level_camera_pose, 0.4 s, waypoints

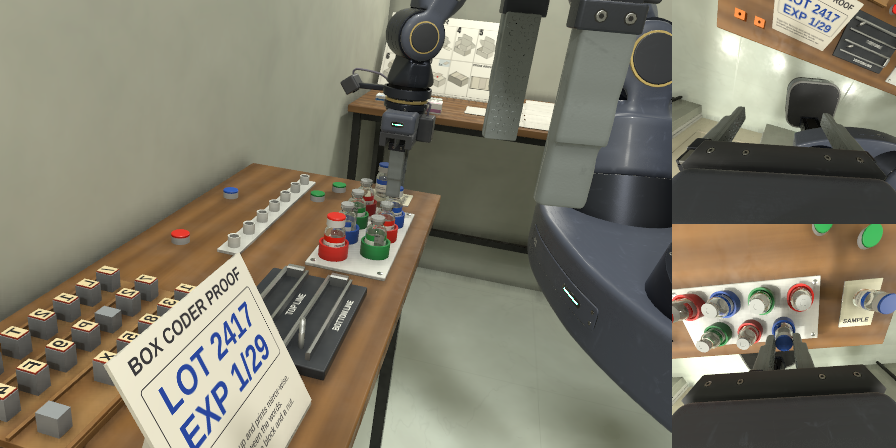R 117 282 852, 0 100 0, 27 0 96, 24. L 108 70 301, 0 100 0, 4 0 100, 110. Camera 353, 3 38 92, 100 -9 0
R529570463500600500527500596024 L527518325500600500504500600110

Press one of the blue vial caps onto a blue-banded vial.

R529571463500600500527500596019
